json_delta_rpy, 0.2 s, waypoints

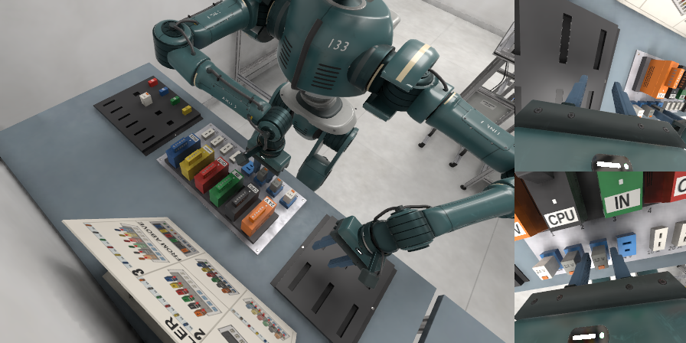R 328 69 30, 0 0 -100, 1 -100 0, 36. L 408 330 63, 26 -33 -91, 0 -94 34, 46. Base. Camera 689 271 668, -46 -29 -84, -66 74 11

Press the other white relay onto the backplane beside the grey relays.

{"right": {"position": {"x": 0.2, "y": -0.5, "z": 8.0}}, "left": {"position": {"x": 0.2, "y": 0.1, "z": -0.2}}, "base": {"forward": -0.1, "left": -0.1, "turn_left": 0.0}}
